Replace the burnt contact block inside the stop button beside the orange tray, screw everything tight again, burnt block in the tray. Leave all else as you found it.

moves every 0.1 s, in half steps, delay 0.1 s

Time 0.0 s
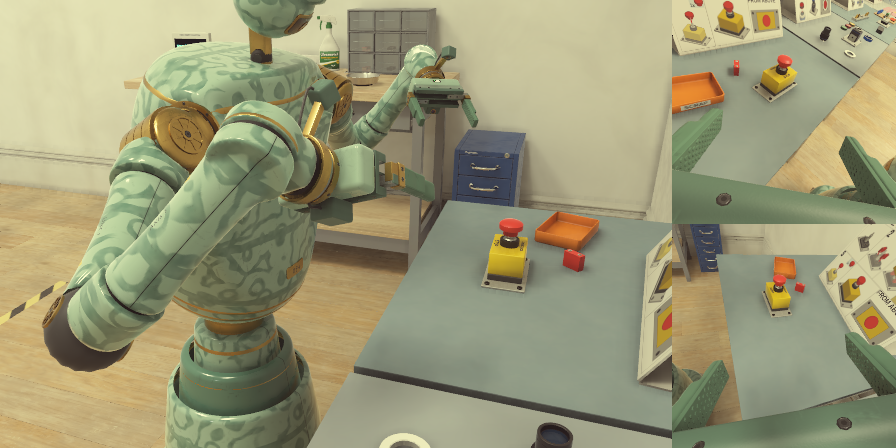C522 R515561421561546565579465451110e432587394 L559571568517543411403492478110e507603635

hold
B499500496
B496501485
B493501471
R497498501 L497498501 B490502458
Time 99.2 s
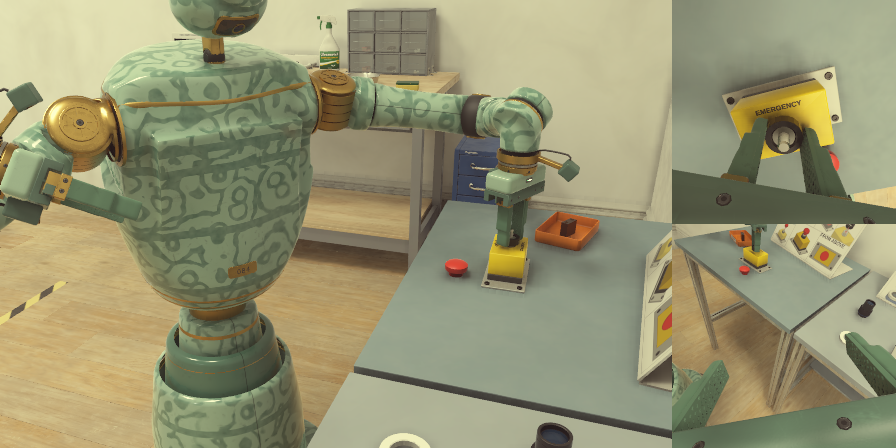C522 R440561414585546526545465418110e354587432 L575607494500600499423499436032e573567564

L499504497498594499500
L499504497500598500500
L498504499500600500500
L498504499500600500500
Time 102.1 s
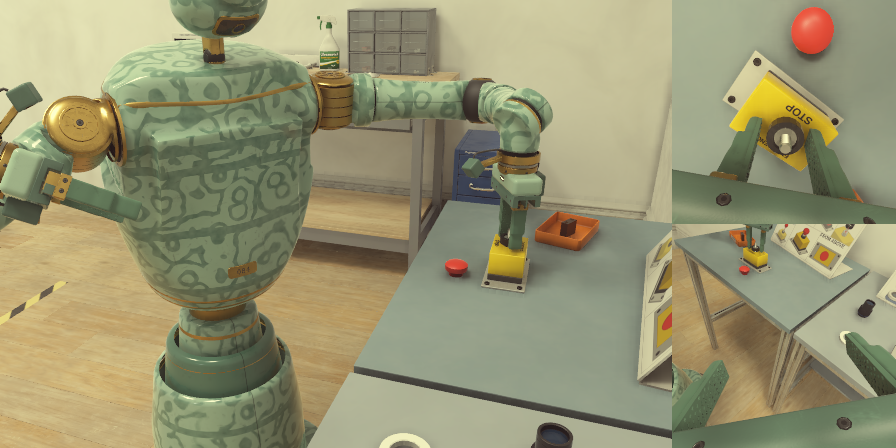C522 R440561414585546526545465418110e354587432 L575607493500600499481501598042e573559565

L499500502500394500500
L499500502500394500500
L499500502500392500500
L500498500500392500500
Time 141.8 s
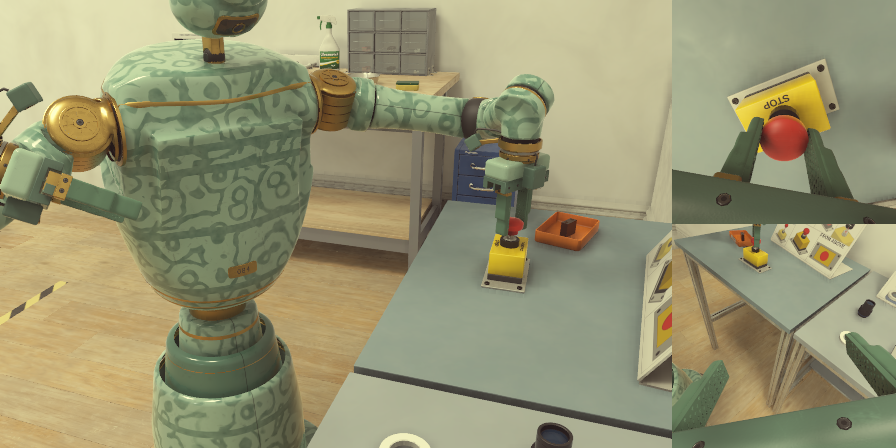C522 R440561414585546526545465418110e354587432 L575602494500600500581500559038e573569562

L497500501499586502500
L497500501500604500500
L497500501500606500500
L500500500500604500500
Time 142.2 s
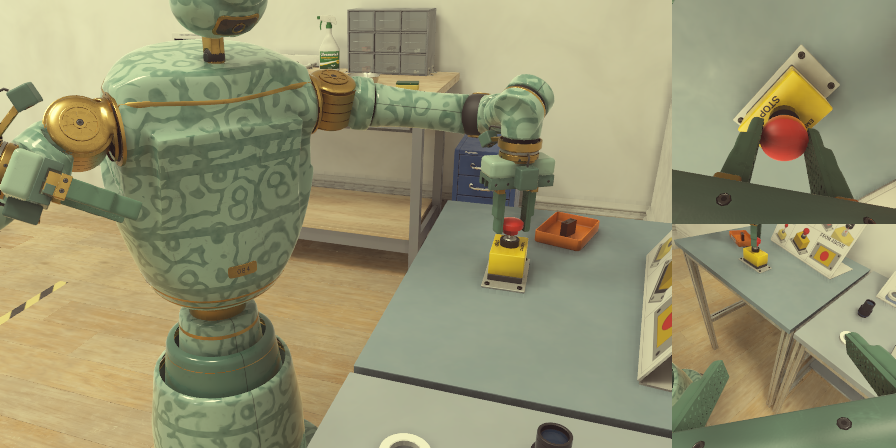C522 R440561414585546526545465418110e354587432 L575602494500600500600500508038e573566563

L500500500500606500500
L500500500500606500500
L500500500500606500500
L500500500500606500500
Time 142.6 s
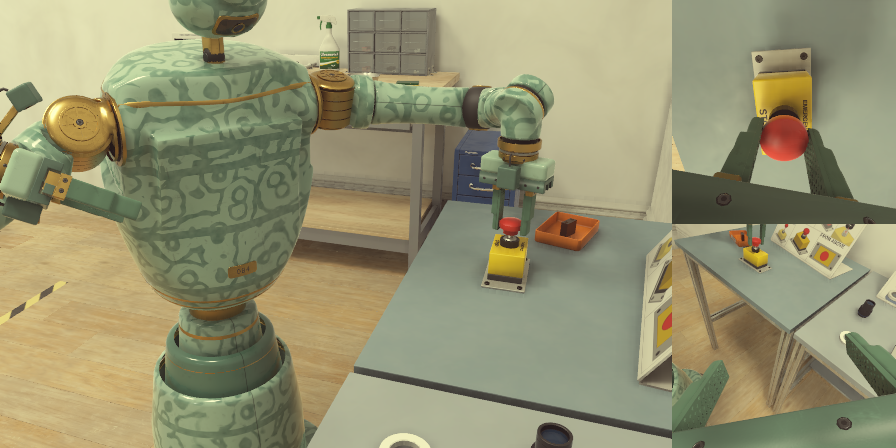C522 R440561414585546526545465418110e354587432 L575602494500600500574500433038e573562564

L500500500500606500500
L500500500500604500500
L500500500500604500500
L501500498500606500500
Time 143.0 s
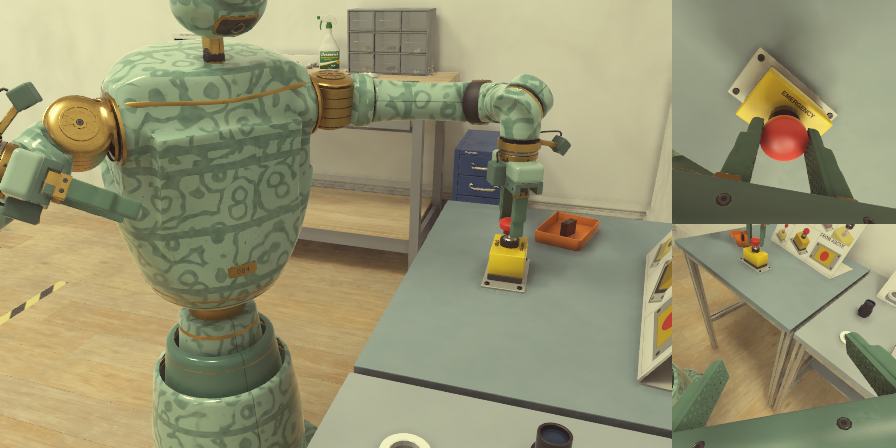C522 R440561414585546526545465418110e354587432 L575602494500600499503499400038e573559565

L501500498500606500500
L501500498500606500500
L501500498500608500500
L501500498500606500500
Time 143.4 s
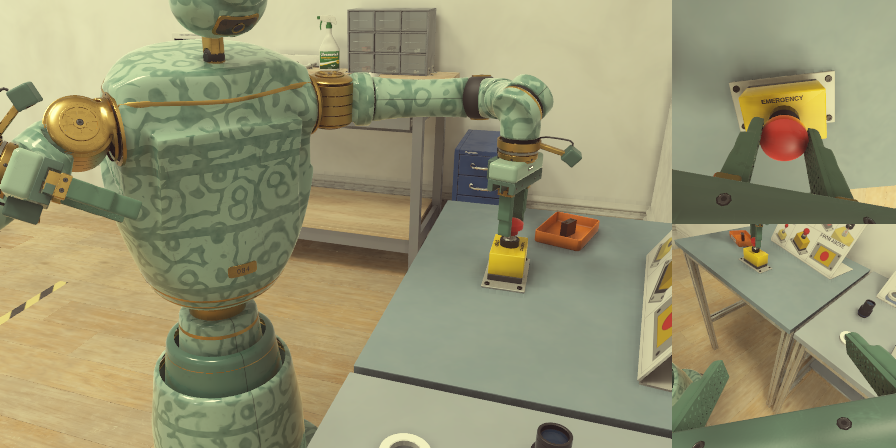C522 R440561414585546526545465418110e354587432 L575602494500600499429500429038e573557565

L501500498500606500500
L501500498500606500500
L499500497500606500500
L499500497500606500500
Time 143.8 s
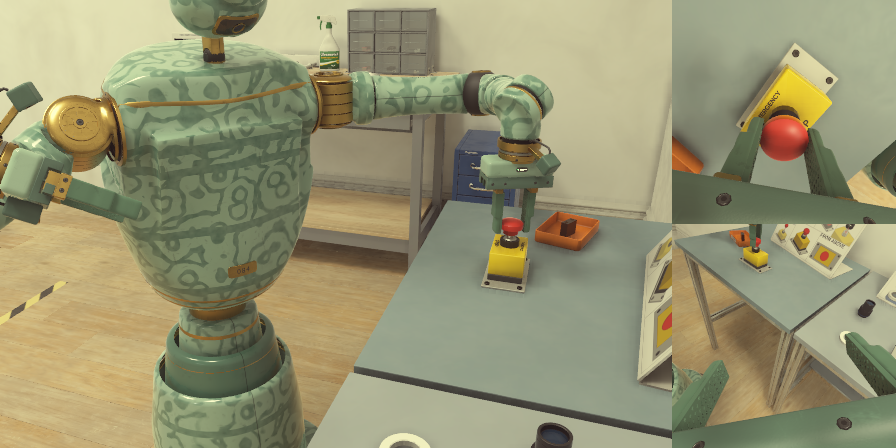C522 R440561414585546526545465418110e354587432 L575602494500600499400500503038e573555566

L499500497500606500500
L498500499500606500500
L498500499500606500500
L498500499500606500500
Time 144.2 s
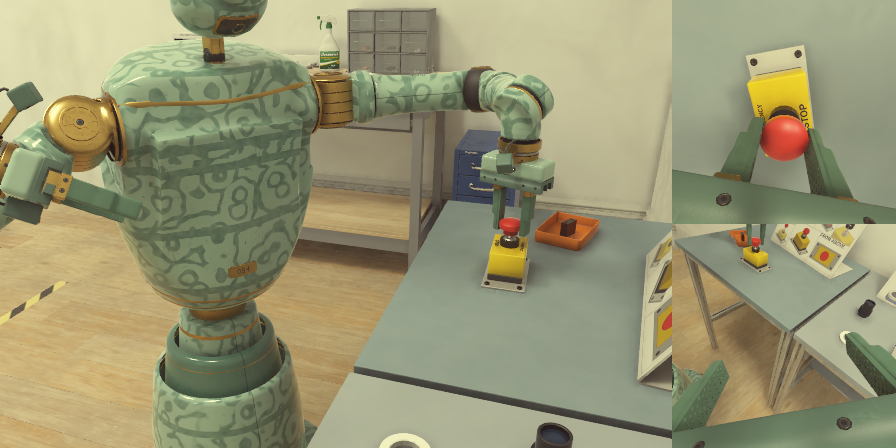C522 R440561414585546526545465418110e354587432 L575602494500600499434501575038e573553566

L498500499500606500500
L498500499500606500500
L498500499500606500500
L498500499500608500500
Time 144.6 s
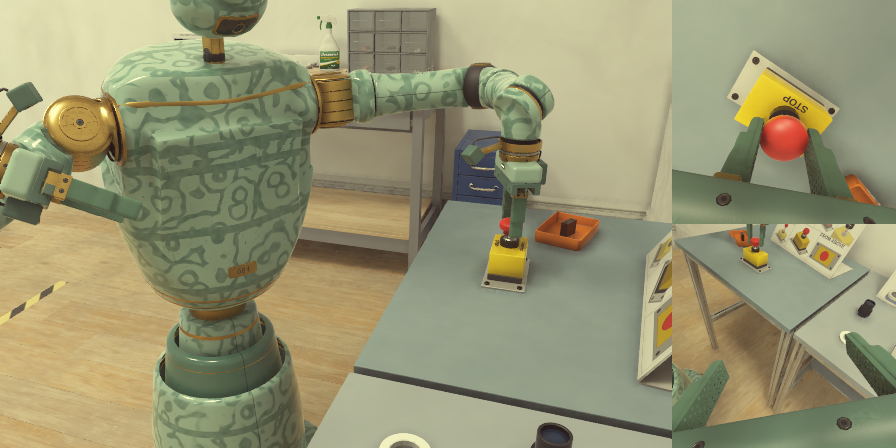C522 R440561414585546526545465418110e354587432 L575602494500600499508501600038e573551566

L498500499500598500511
L497500501500562500500
hold
L502500501500502500500
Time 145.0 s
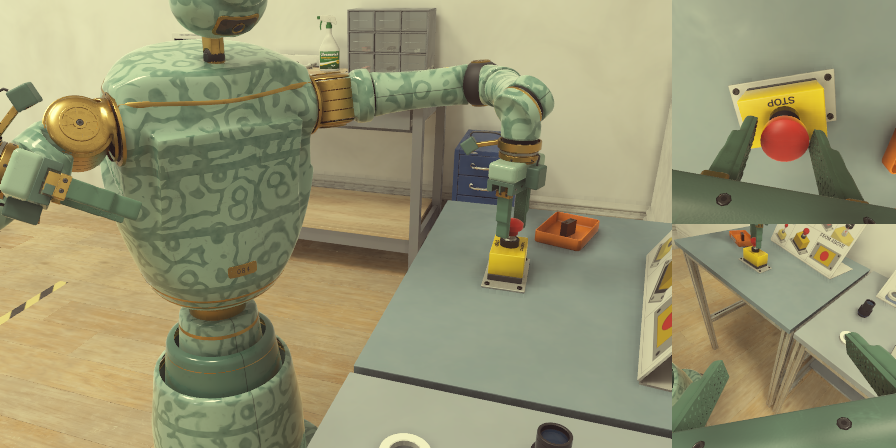C522 R440561414585546526545465418110e354587432 L575602493500600499569501573049e573550566

hold
L499498502
hold
hold
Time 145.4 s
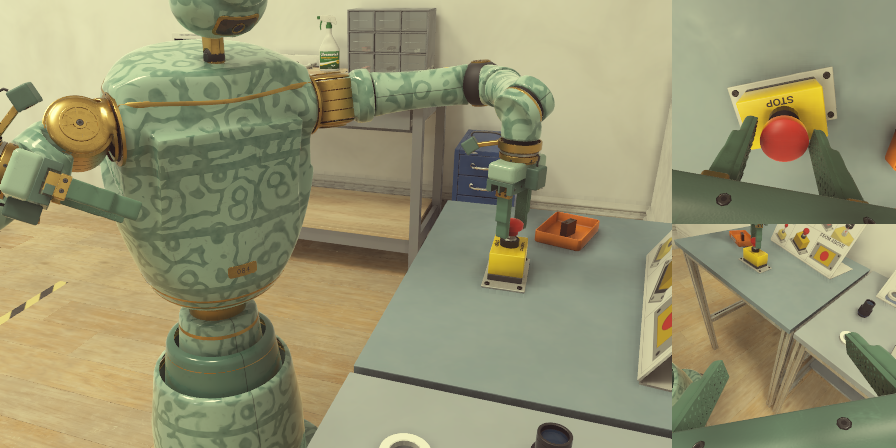C522 R440561414585546526545465418110e354587432 L575602493500600499570501572049e573550566

L500500500
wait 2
L499498502500456500500
L499498502500410500500
L500500500500396500500
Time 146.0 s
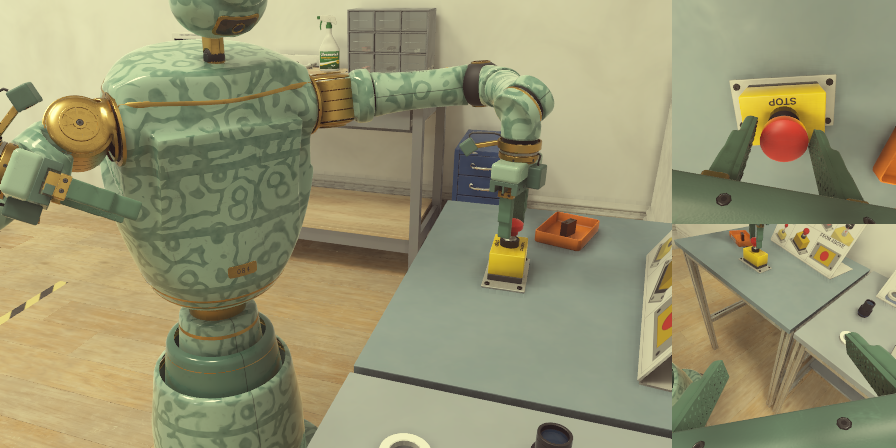C522 R440561414585546526545465418110e354587432 L575602493500600499550501586049e573550566

L500500500500394500500
L500498500500392500500
L499498502500394500500
L499500502500394500500e500500500
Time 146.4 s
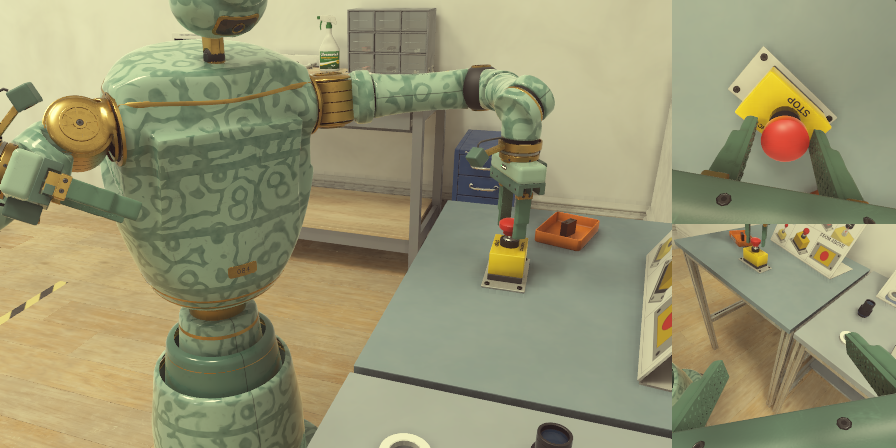C522 R440561414585546526545465418110e354587432 L575602493499600499472501596049e573552566

L500500500500396500500
L500498500498394499500
L499500502500394500500
L499500502500394500500
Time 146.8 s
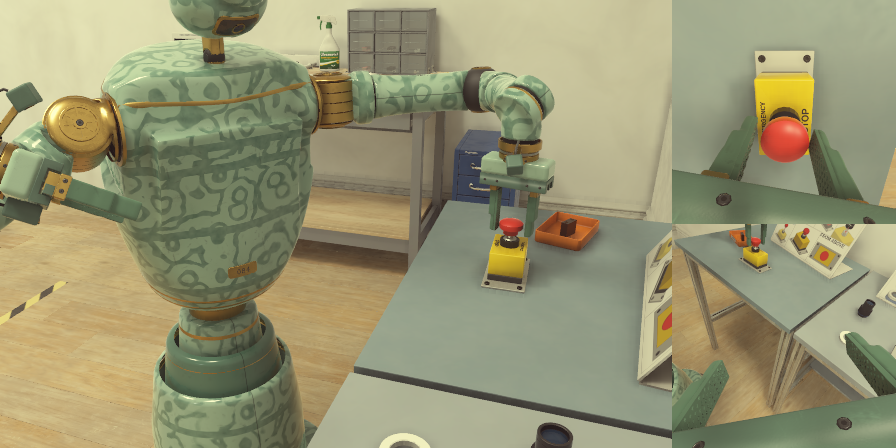C522 R440561414585546526545465418110e354587432 L575602493500600499411500546049e573553566

L498498499500394500500
L498498499500396500500
L500500500500394500500
L499500502500394500500
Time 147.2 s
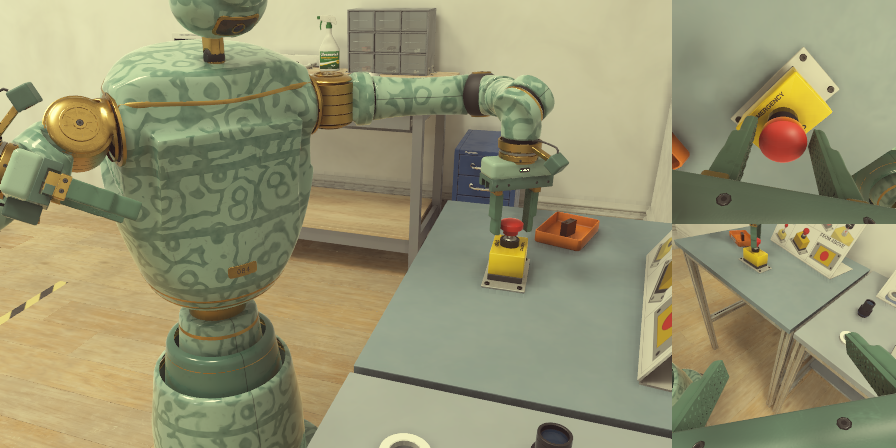C522 R440561414585546526545465418110e354587432 L575602493500600499406499467049e573556565

L499500502500394500500
L499500502500394500500
L500500500500394500500
L500498500500394500500
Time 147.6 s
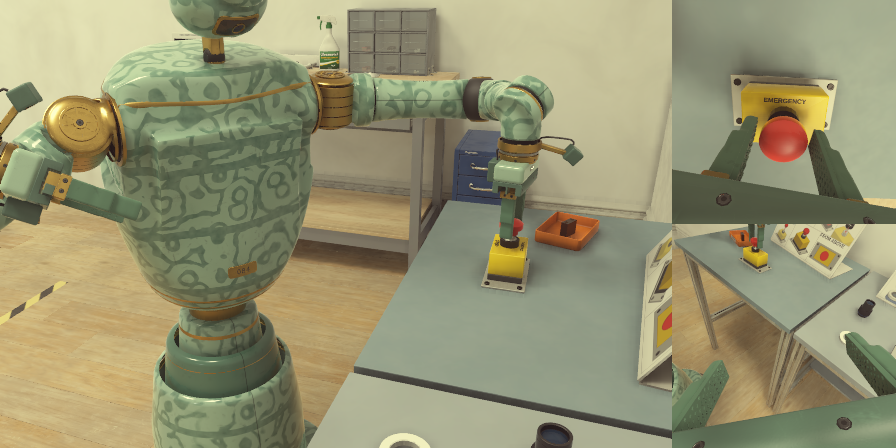C522 R440561414585546526545465418110e354587432 L575602493500600499460499408049e573558565

L500498500500394500500
L499500502502394501500
L497500501502396501500
L498498499500396500500
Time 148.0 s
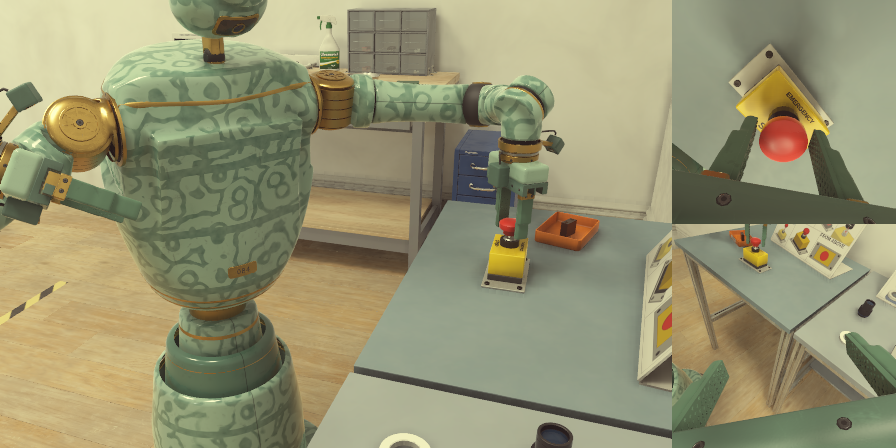C522 R440561414585546526545465418110e354587432 L575602494500600499540499408049e573561565

L500498500500396500500
L499500502500394500500
L499500502500394500500
L500500500500394500500
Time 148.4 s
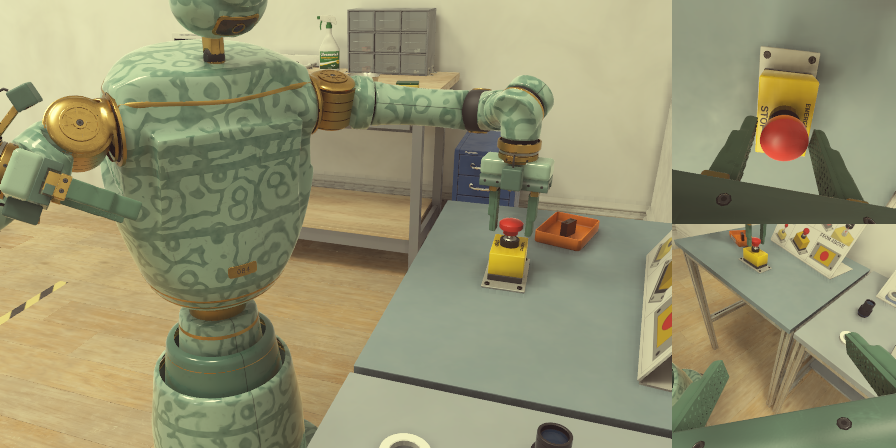C522 R440561414585546526545465418110e354587432 L575602493500600499594500465049e573564564

L500500500502396501500
L500498500502394501500
L499498502500402500500
L499500502500438500500e499504502
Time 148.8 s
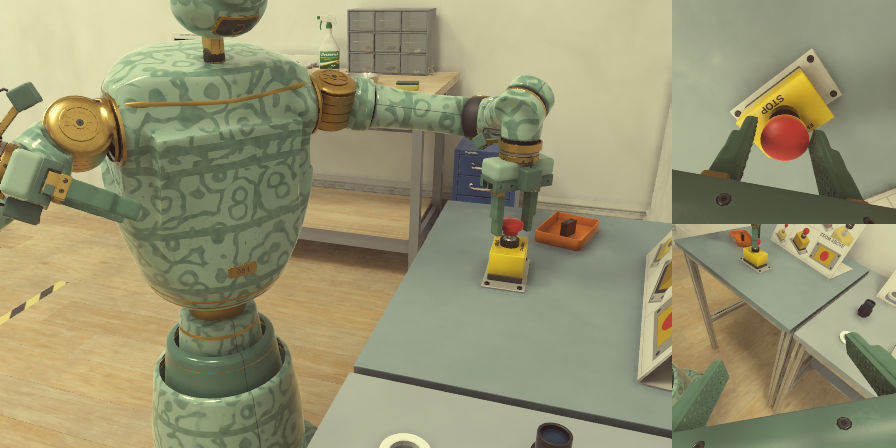C522 R440561414585546526545465418110e354587432 L575602493500600500590500543049e573568563

hold
L500498500500498500500
L498498499500500500477
hold
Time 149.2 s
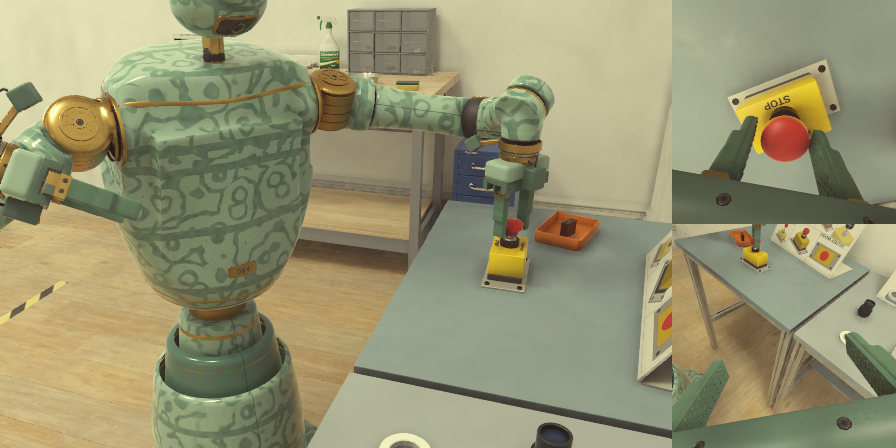C522 R440561414585546526545465418110e354587432 L575602493500600500581501559049e573568563

hold
hold
L497498501497508501500
L497498501497546501500
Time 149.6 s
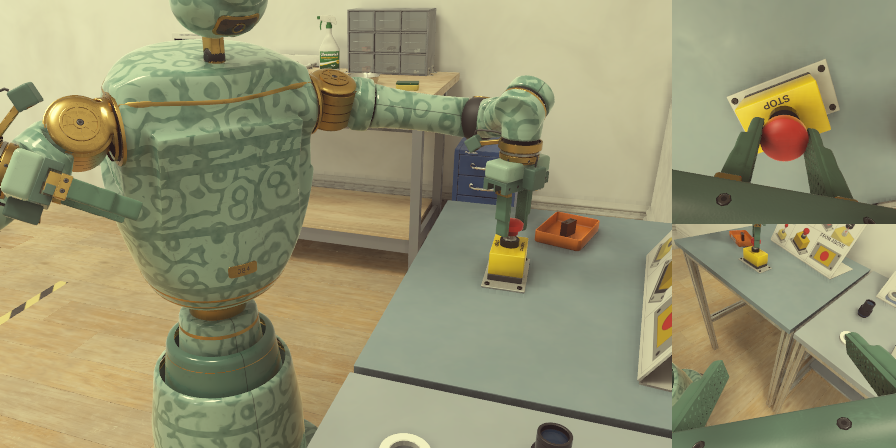C522 R440561414585546526545465418110e354587432 L575602494500600500581500559038e573568563

L497500501500586500500
L497500501500606500500
L497500501500606500500
L499500502500606500500
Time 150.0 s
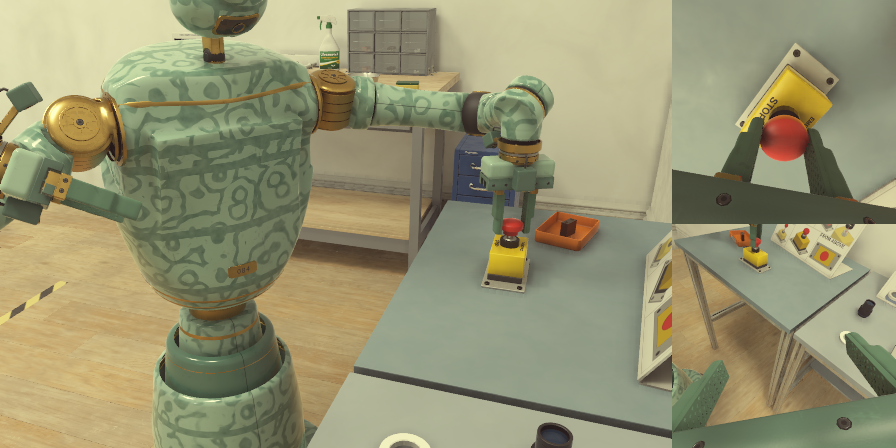C522 R440561414585546526545465418110e354587432 L575602493500600499600500498038e573566564

L499500502500606500500
L500500500500606500500
L500500500500606500500
L500500500500606500500
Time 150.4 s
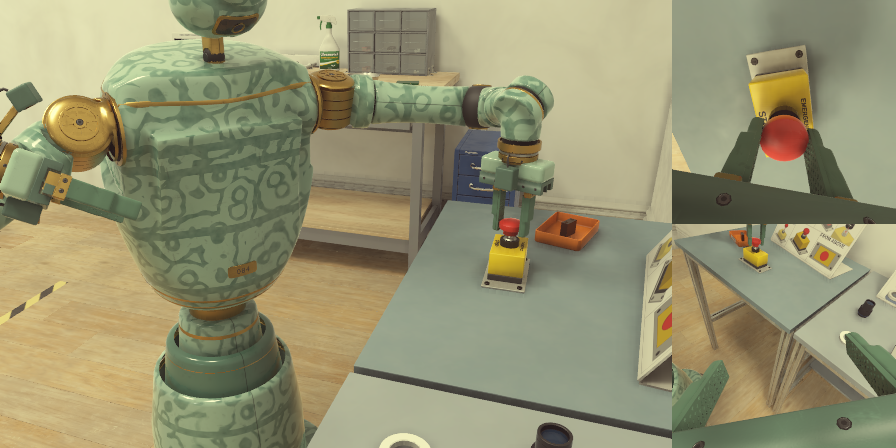C522 R440561414585546526545465418110e354587432 L575602493500600499567500426038e573562564

L500500500500606500500
L502500501500606500500
L502500501500606500500
L501500498500606500500
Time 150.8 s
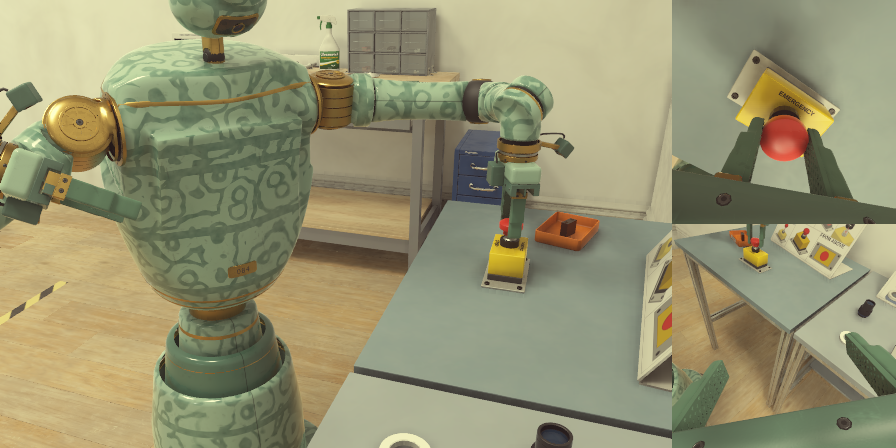C522 R440561414585546526545465418110e354587432 L575602494500600499493499400038e573559565

L501500498498606499500
L501500498498606499500
L501500498500606500500
L501500498500606500500
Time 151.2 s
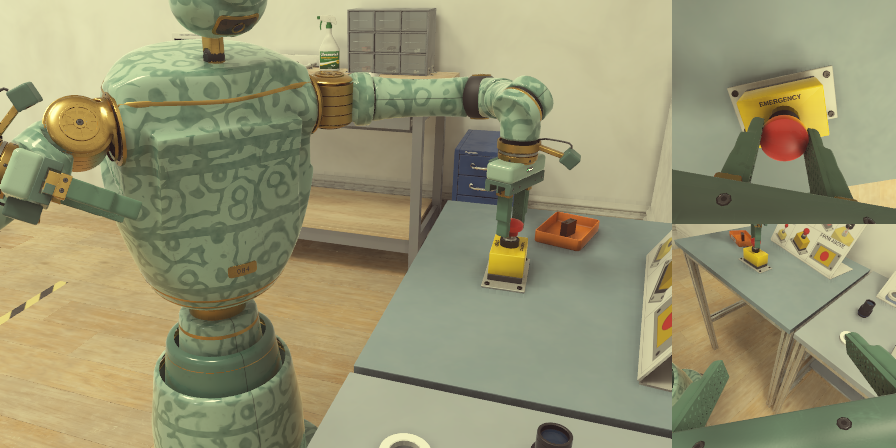C522 R440561414585546526545465418110e354587432 L575602494500600499423499437038e573557565

L501500498498606499500
L501500498498606499500
L499500497500608500500
L499500497500606500500
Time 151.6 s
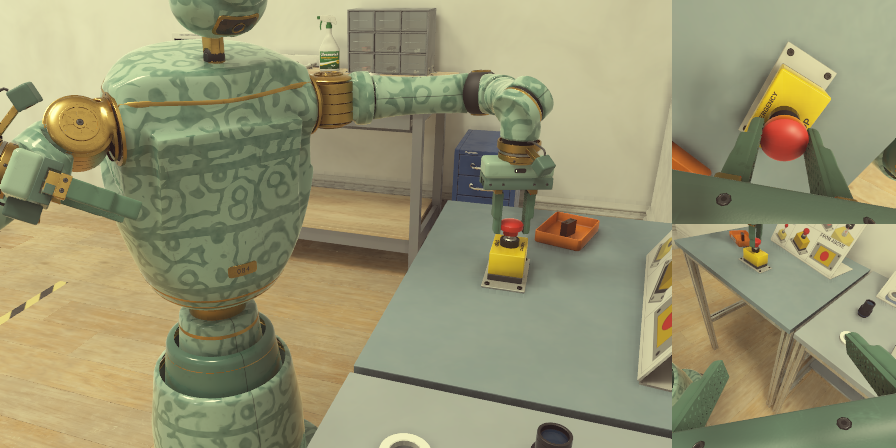C522 R440561414585546526545465418110e354587432 L575602494500600499401500513038e573555566

L499500497499606502500
L499500497499606502500
L499500497500608500500
L498500499500606500500
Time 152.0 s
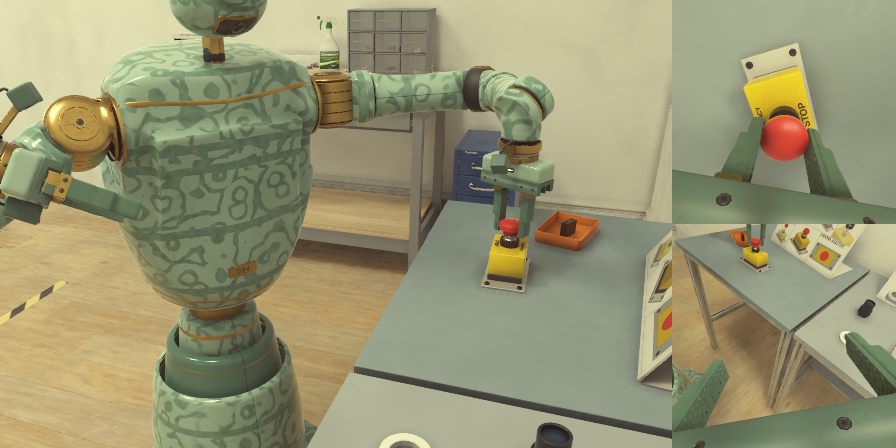C522 R440561414585546526545465418110e354587432 L575602494500600499441501581038e573553566

L498500499499606502500
L498500499499606502500
L498500499500608500500
L498500499500608500500
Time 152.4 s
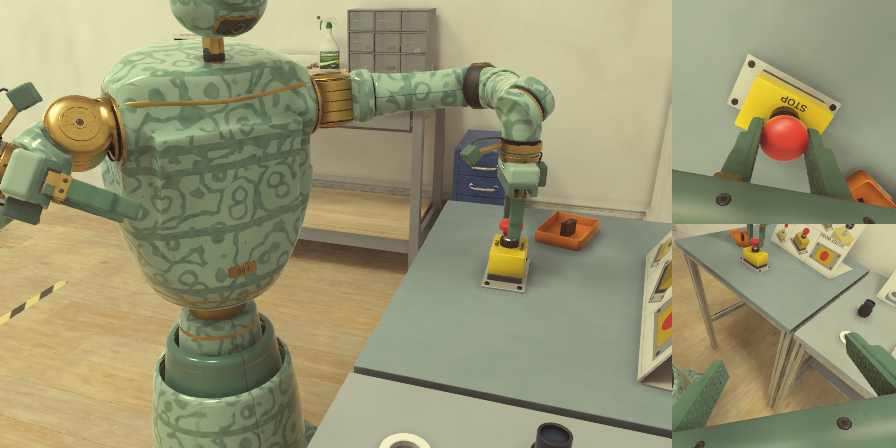C522 R440561414585546526545465418110e354587432 L575602493499600499516501599039e573552566

L498498499500606500500
L498498499500568500500
L500498500500528500500
hold
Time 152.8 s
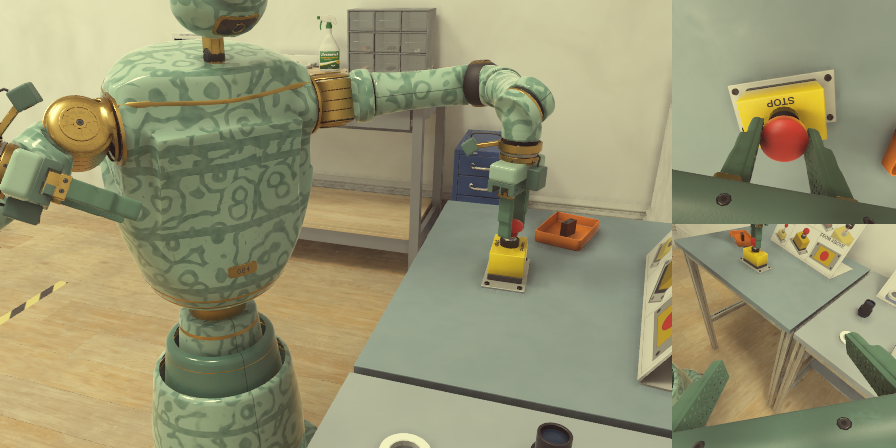C522 R440561414585546526545465418110e354587432 L575602493499600499567501574038e573550566

hold
L499498502500506500514
hold
hold
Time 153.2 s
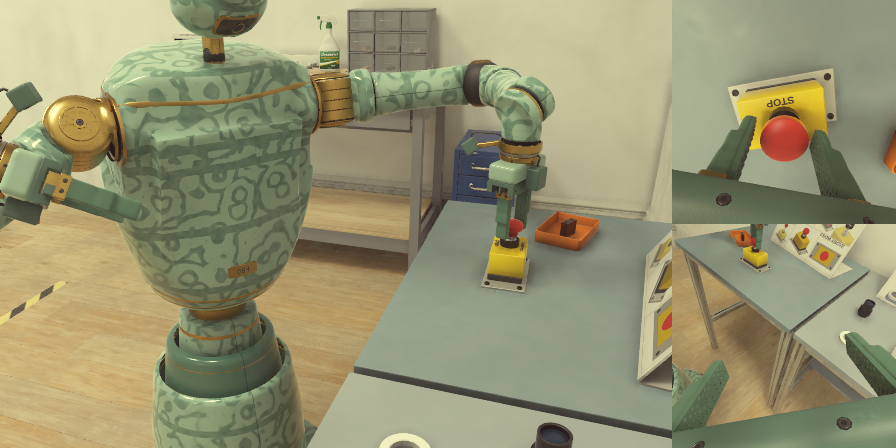C522 R440561414585546526545465418110e354587432 L575602493499600499568501573052e573550566

hold
L500496500
L500478500
L498458504496498498504
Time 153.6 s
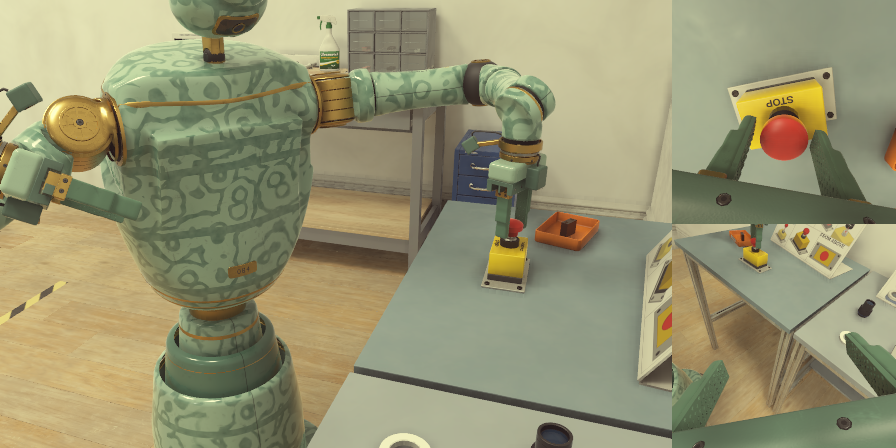C522 R440561414585546526545465418110e354587432 L575601493499600500569501572052e573550566

L498450512488492498500
L498454521479484500504
L497468528475478500500
L496484529470478500504
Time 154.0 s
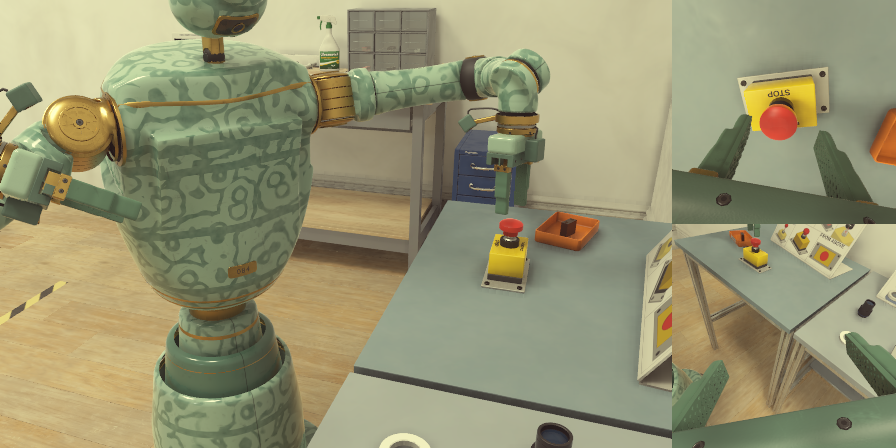C522 R440561414585546526545465418110e354587432 L575591497501599488563509577060e572549572

L497490528470478502500
L497490528471478503504
L496490529470478505500
L496488529469480506504
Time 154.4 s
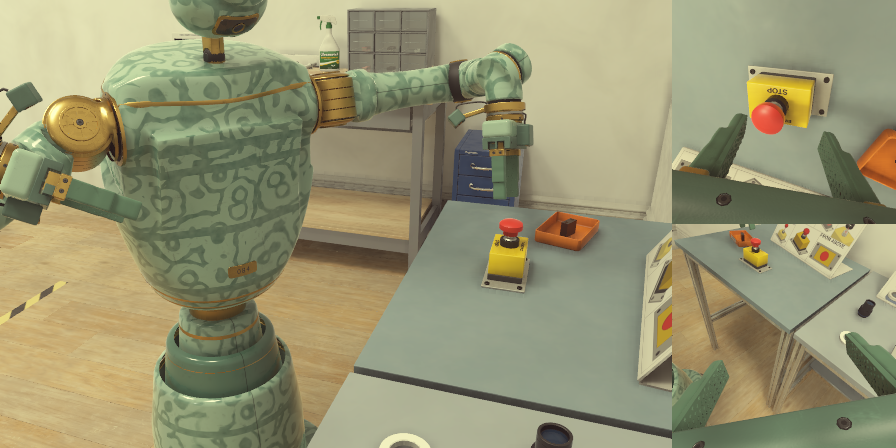C522 R440561414585546526545465418110e354587432 L574589503503594466549528583068e567553589

L496488529469480506500
L496488529471480507504e454526569
L496488529470480509500e452532565
L498488529469482511504e445534561
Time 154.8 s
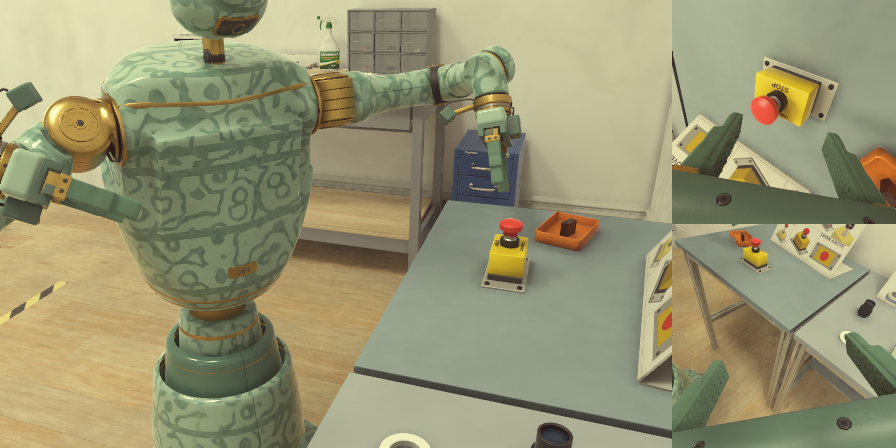C522 R440561414585546526545465418110e354587432 L573587509506584446534549581076e558558605

L497486530469484511500e443532556
L496488529472484510500e442534549
L498494517483490507500e464522524
L500498504e490508506
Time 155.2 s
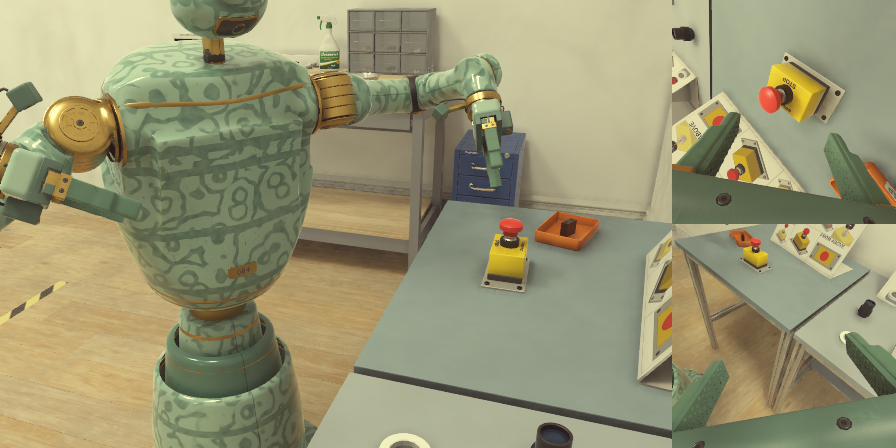C522 R440561414585546526545465418110e354587432 L573584516508571430519568571080e545565618

Le501500498
hold
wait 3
L499500502
hold
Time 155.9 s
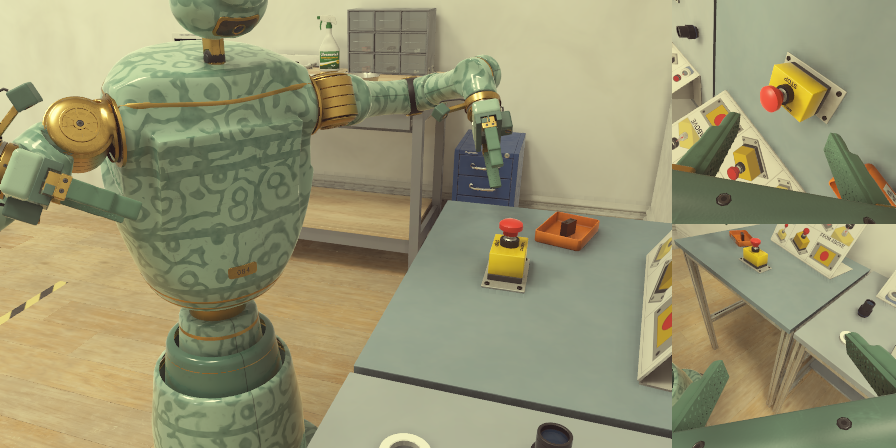C522 R440561414585546526545465418110e354587432 L573584515507571430519568571080e544566619

hold
hold
hold
hold
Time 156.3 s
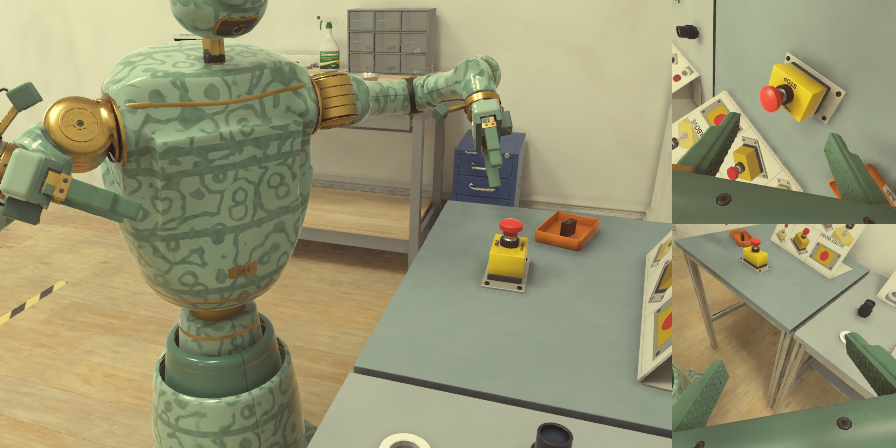C522 R440561414585546526545465418110e354587432 L573584516507571430519568571080e544566619

hold
hold
hold
hold
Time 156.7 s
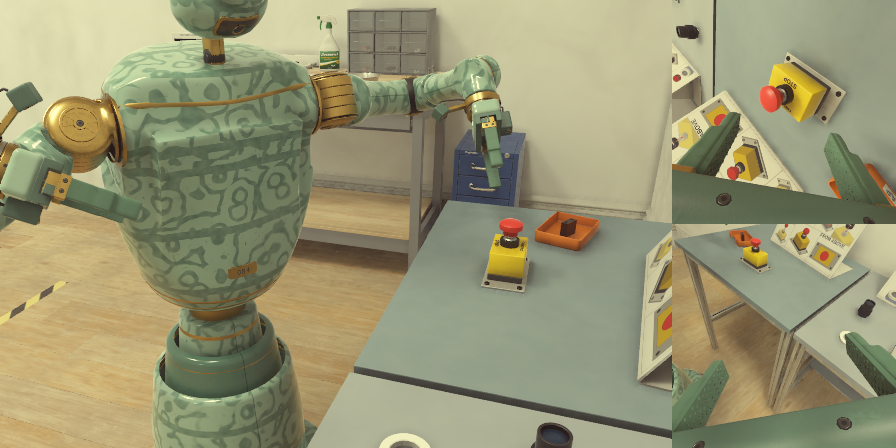C522 R440561414585546526545465418110e354587432 L573584516507571430519568571080e544566619

done
